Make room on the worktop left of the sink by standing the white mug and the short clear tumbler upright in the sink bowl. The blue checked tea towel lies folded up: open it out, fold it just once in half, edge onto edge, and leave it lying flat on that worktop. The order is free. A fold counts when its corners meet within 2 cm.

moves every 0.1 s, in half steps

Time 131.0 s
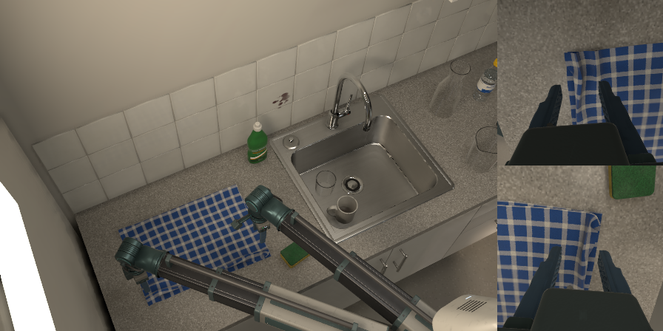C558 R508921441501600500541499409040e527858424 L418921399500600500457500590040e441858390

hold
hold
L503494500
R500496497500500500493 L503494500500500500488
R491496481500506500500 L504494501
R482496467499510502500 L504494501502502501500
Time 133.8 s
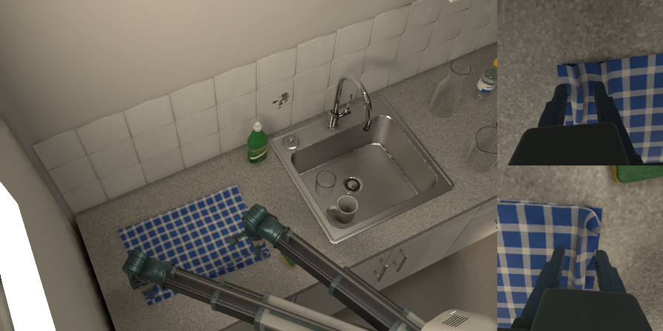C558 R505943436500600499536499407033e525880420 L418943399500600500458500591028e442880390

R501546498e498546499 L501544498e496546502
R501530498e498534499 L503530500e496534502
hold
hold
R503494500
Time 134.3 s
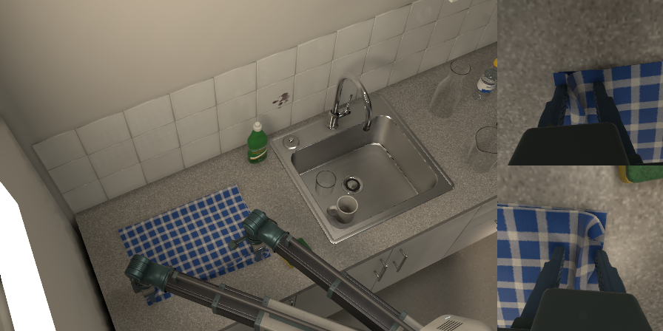C558 R505950436500600499536499407033e525887420 L418950399500600500458500591028e442887390

hold
hold
R501496498 L501494498
R501488498e498492499 L501486498e496492502
R501478498e498482499 L501476498e496482502
R501476498e498480499 L501474498e496480502
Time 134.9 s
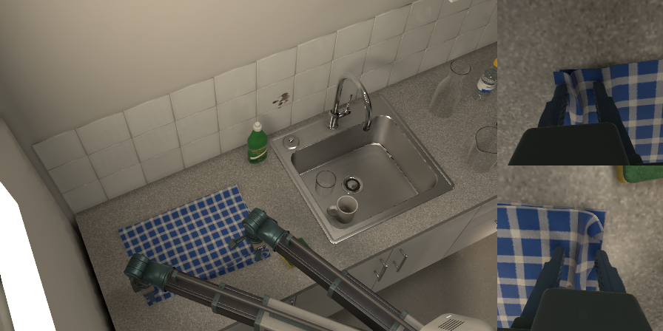C558 R505948436500600499536499407033e525885420 L418948399500600500458500591028e442885390

hold
hold
R502498501
hold
hold
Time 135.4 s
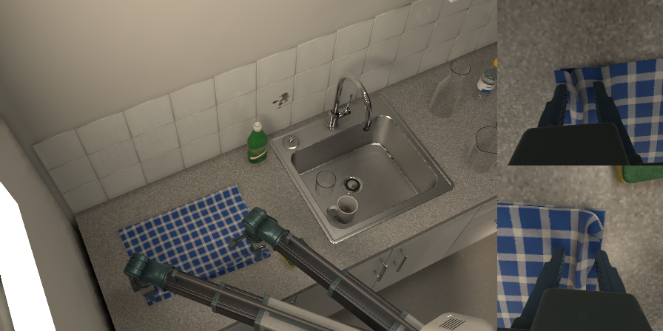C558 R505947437500600499536499407033e525884420 L418947399500600500458500591028e442884390

R499496504502500501495
R499496509502498501500
R500496507
R500496503500498500505
hold
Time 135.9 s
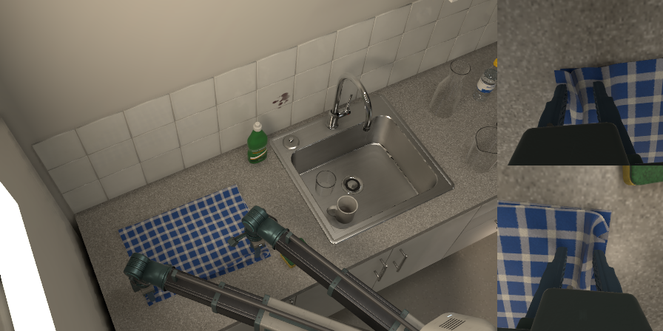C558 R505947438500600500538500407028e524884421 L418947399500600500458500591028e442884390

hold
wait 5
R501504498e497508498 L502502501e498508503
R501514498e497518498 L502512501e496518502
R501518498e497522498 L501516498e496522502
Re498514499 L501508498e497514500
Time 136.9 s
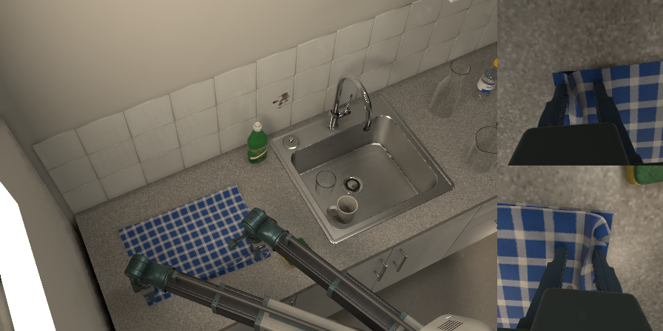C558 R505950438500600500538500407028e524887421 L418950400500600500458500591028e442887390

R503500500
hold
hold
hold
R501498498502500501472 L501496498500500500490
L501496498500500500490
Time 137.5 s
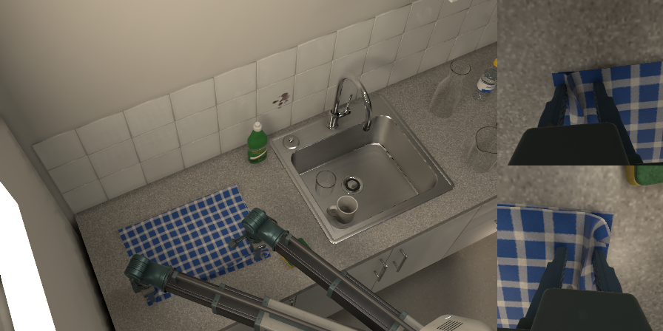C558 R505950438500600500538500407028e524887421 L418950400500600500458500591028e442887390

L501496498500500500490
L503494500500500500490
L503494500500500500491
L503494500500500500494
hold
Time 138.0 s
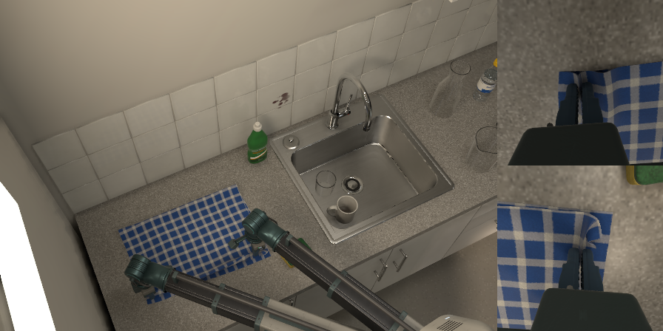C558 R505950438500600500538501407002e525887421 L418950399500600500458500591004e442887390

L500494500500500500495
hold
hold
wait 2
R500492500 L501492498
R500480500e496484502 L501478498e499484502
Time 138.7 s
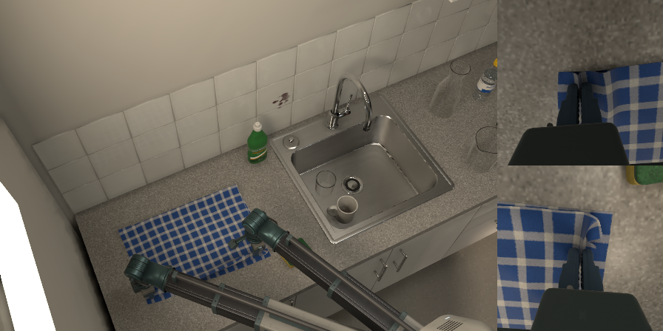C558 R505950438500600500538501407002e525887421 L418950400500600500458500591002e442887390

R503464500e496468502 L503462500e499468502
R504454498e496458502 L503454500e499458502
R503458500e496462502 L503458500e499462502
R500472500e494476501 L501470498e497476500
hold
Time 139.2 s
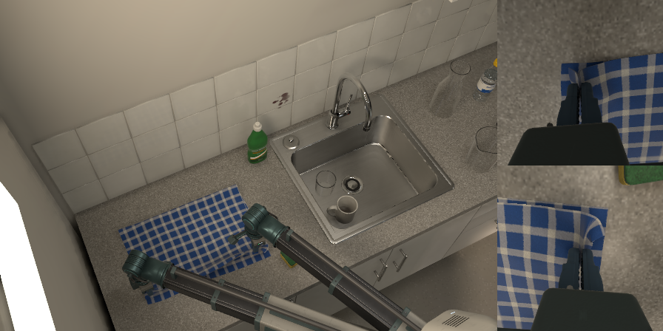C558 R505942438500600500538501407002e525879421 L418942400500600500458500591002e442879390

L501496498
hold
hold
R502496501505496503500 L500496500507500505500
R500496503511490508500 L499494504514500508500
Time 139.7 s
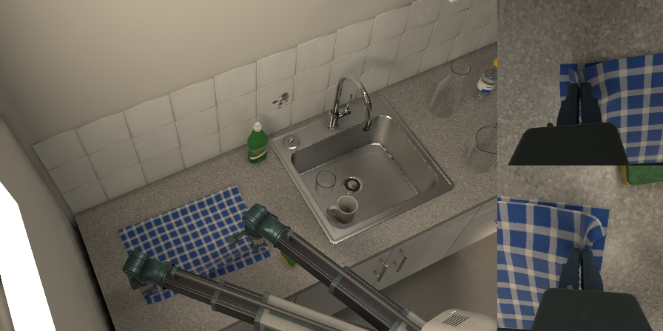C558 R504942438498600503540503408002e525879420 L418942400498600503458496591002e442879390

R501492506520484514500 L498492506522500511500
R499488509524478517500 L496486509525500513500
R496484512526476519500 L496482509530500514500
R495480511528478520500 L497480508531500515500
R496476509528478520500 L499476509531500515500
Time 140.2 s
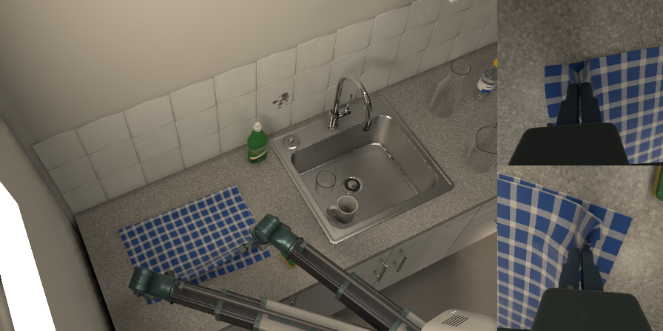C558 R503939441480596522553529421002e534879411 L417939402487595527460470587002e448879379

R496472509528476520500 L497472510528500515500
R495468511526476519500 L496466512528500515500
R496466512526478519500 L495462514528500515500
R494460515526480521500 L494458515531500515500
R492456519525480523500 L492454521531500515500
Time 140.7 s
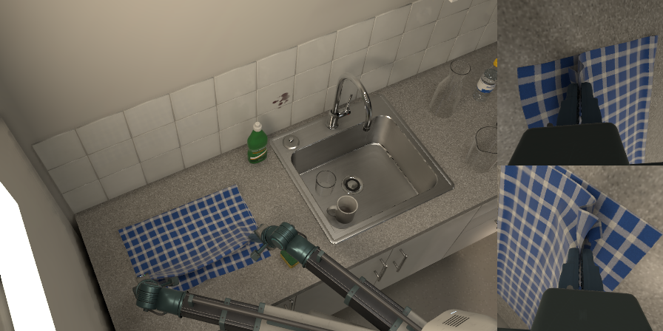C558 R501931444459583537560556442002e545879404 L415931406475583551465444575002e455879369

R488450523526482526500 L487448525533500516500
R486444530523486529500 L483442530534500517500
R484440536522488531500 L482438532534500517500
R484436540522488531500 L482434536534500517500
R481430543524488532500 L480430542534500517500
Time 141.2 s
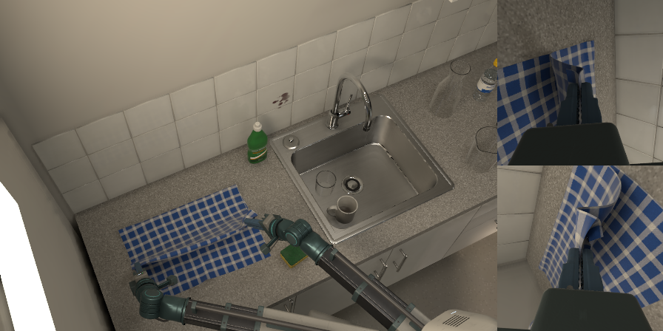C558 R497917453435561546549580464002e555879406 L410917415465560572475420554002e457879365

R477426545524488532500 L478426548534498517500
R474422553523488534500 L477424553534500517500
R470420559520488534500 L474420557534500517500
R469420564520490534500 L469420564534500517500
R469424567519494531500 L464424570533500516500
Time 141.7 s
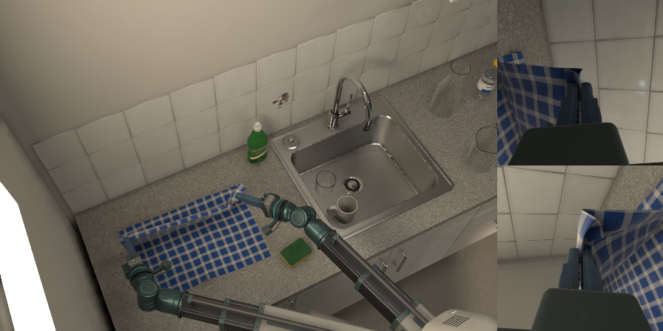C558 R489898469417531547526595484002e558879418 L403899430458530586488405528002e454879369

R470434572516498526500 L461434575527500514500
R467444577514502522500 L460444577522500511500
R461450578512504518500 L460448577520500510500
R461458575508506516500 L461454575517500510500
R464494570500510503500 L465490569502498501500
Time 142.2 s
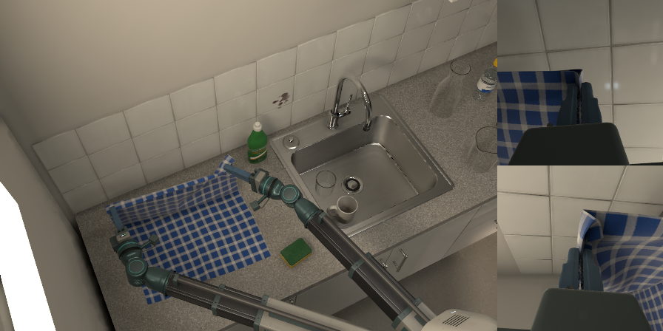C558 R479887489415513552510599493002e550879435 L392887451457512589496401511002e444879385

R470534559490516486500 L472532559486498492500
R480552542485520480500 L484552543477500488500
R488556523484520478500 L491556526475500487500
R500558503482522477500 L503556507475500487500
R510560485480524476500 L511558491472500487500
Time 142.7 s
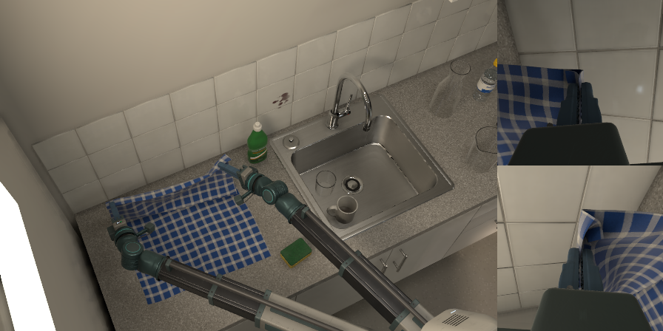C558 R475901496430535562526594476002e537879439 L389901459459534584486406532002e438879396

R519560470477524476500 L517560473470500486500
R525562461477522476500 L522560459470500486500
R531562453475520477500 L528560447469500485500
R534562443473518476500 L534562438467500484500
R535562434470516476500 L538560434466500483500
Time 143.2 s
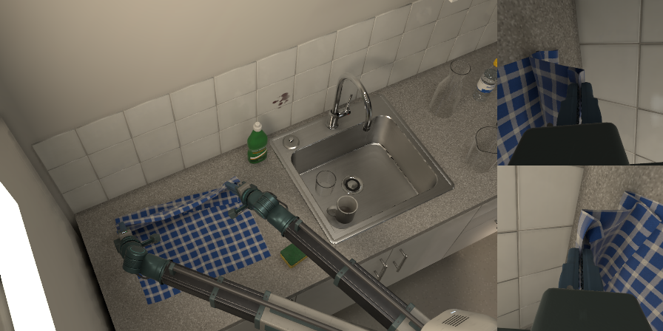C558 R482917485451562562537579451002e532879429 L396918446465561571475421556002e441879393

R536560430470516476500 L537558431466500483500
R537556428469514478500 L537554431466500483500
R537552428469514478500 L535550431466500483500
R536548430468514479500 L532546432466500483500
R532542434468514482500 L526536443472500485500
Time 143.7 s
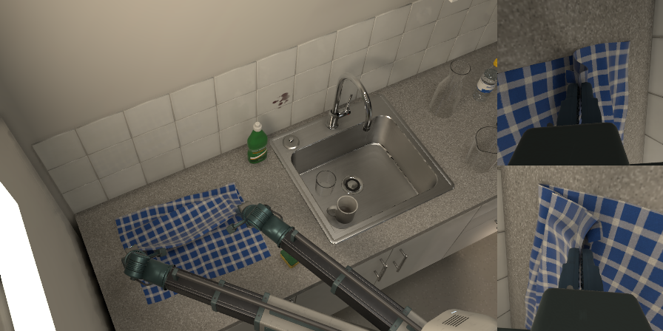C558 R491932466473584547542554427002e528879420 L404932429476583549465445576002e443879389

R523528455477510488500 L515516469
R511512478 L506502492494500498500
R503502495497502498500
hold
hold
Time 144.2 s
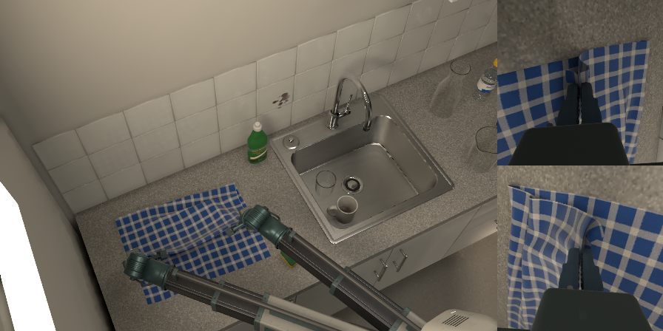C558 R493935462478589541541546422002e526879419 L405933426477586546464449578002e443879389

hold
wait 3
R505500489495500497500 L507502487495500497500
R510506480491502496500 L513508475487500493500
R514512470485506494500 L518514464481500492500
R517514466480508490500 L523518457477500488500
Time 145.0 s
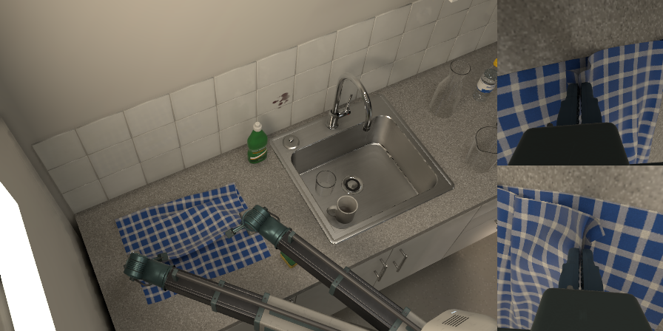C558 R495936458481591536541540418002e526879419 L407936422481590539462456582002e443879389

R518514461478506489500 L523518455475500487500
R518514461478506489500 L521516456475500487500
R518510468483506493500 L518512464480500490500
R512504479487504493500 L514506473486500492500
R508500489492502497500 L508500486492500494500
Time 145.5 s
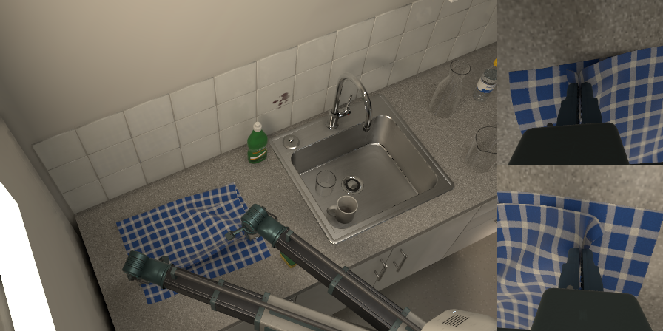C558 R498940450491597520539522411002e524879420 L412940412490597521459477588002e442879390

hold
hold
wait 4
L502496497
R503498495497500498500 L505498493496502499500
R507500493492502497500 L507500490492502497500
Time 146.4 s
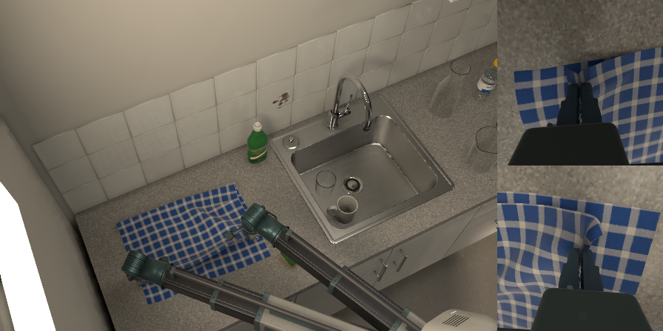C558 R499940449491598518539520410002e524879421 L412941411492598519459480589002e441879390

R509502487489502495500 L508500489488502496500
R512502484486500492500 L509500484485502494500
R513502482484500491500 L510500483483502493500
R513500485483500493500 L512500484483502493500
R512500487485500494500 L510498485486502495500
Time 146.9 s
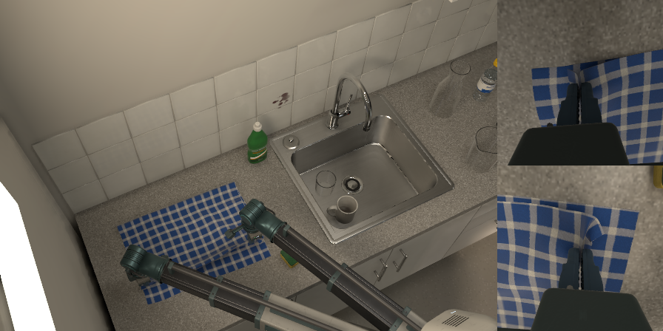C558 R501942446497600506539506408002e523879424 L414942407497600505460494591002e440879394

R510498490489500495500 L509496487489502495500
R507496490491500496500 L507496490492502494500
R506496492 L503496495494502498500
L502494497
R504496498498500499500
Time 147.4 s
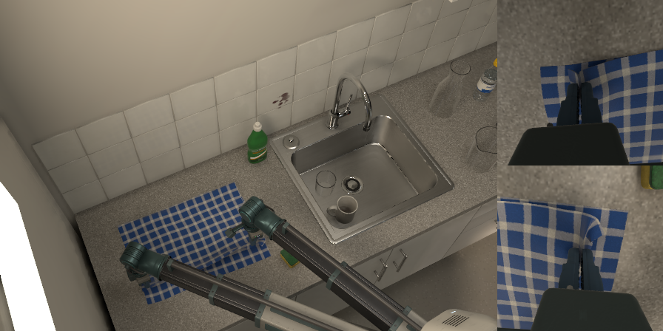C558 R503942444500600500539500408002e522879426 L415942406499600500461499592002e439879396

hold
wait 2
L501496498
R501506498e498510499 L501506498e494510501
R501522498e498526499 L501520498e494526501
R500534500e498538499 L503534500e496538502
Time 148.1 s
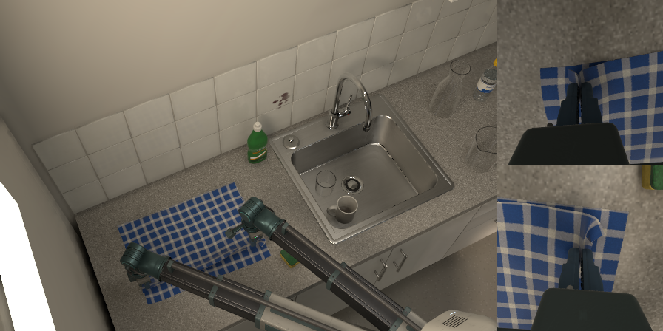C558 R503944444500600500539500408002e522881427 L415944406499600500461499592002e439881396

R502536501e497540500 L503534500e496540502
R503524500e498528499 L503522500e496528502
L501506498
hold
hold
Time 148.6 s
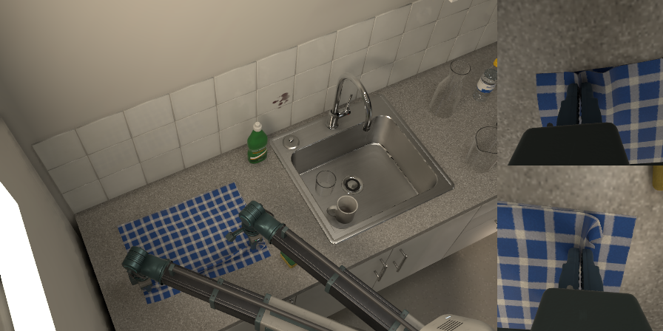C558 R503950444500600500539500408002e522887427 L415950406499600500461499592002e439887396

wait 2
R501498498
R501500498 L501498498
R501502498 L503502500
R501504498 L503504500
R501504498 L502502501
